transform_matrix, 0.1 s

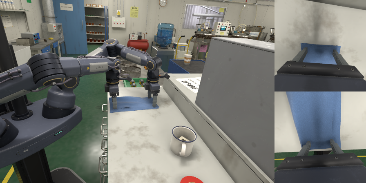R 276 343 15, 4 4 -100, 73 -68 0, 67. L 420 513 15, 4 4 -100, 74 -68 0, 89. Camera 790 -213 456, -50 75 -43, 82 57 6
right matrix: 0.679 0.733 0.035 0.276 0.732 -0.680 0.039 0.343 0.052 -0.001 -0.999 0.015; gripper: 0.067
left matrix: 0.677 0.735 0.038 0.420 0.734 -0.678 0.037 0.513 0.053 0.002 -0.999 0.015; gripper: 0.089

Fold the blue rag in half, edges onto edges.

right matrix: 0.679 0.733 0.034 0.277 0.732 -0.680 0.036 0.343 0.050 0.001 -0.999 0.009; gripper: 0.068
left matrix: 0.676 0.736 0.037 0.421 0.735 -0.677 0.037 0.511 0.052 0.002 -0.999 0.011
